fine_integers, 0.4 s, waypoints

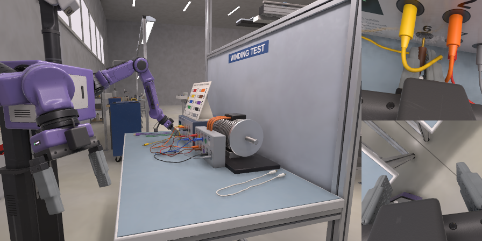R 471 -475 167, 33 -10 -94, -30 -95 0, 94. L 487 575 59, 65 26 -71, 38 -93 0, 11. Base. Camera 703 -801 351, -14 98 -14, 99 14 -1
47143,-47508,16658,30101,-4573,5308,9400,48662,57478,5852,-27273,-5363,-11214,1125,0,0,0

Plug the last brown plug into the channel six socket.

47154,-47517,16645,30093,-4570,5304,9400,50697,58273,5890,-27270,-5378,-11218,16,-11,0,5
